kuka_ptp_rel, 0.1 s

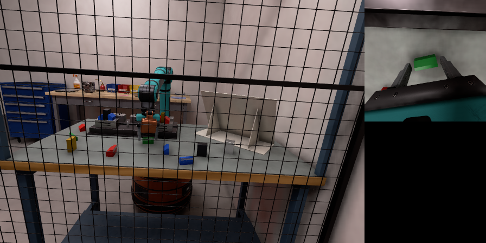R joints 14 7 97 0 76 -18, 702 -158 31, 0 0 -100, -7 100 0, 73. Base. Camera 1563 -170 346, -95 20 -25, 19 98 6

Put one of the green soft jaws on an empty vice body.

PTP_REL {A1 -0.02, A2 0.08, A3 0.18, A4 0.00, A5 -0.27, A6 0.02}
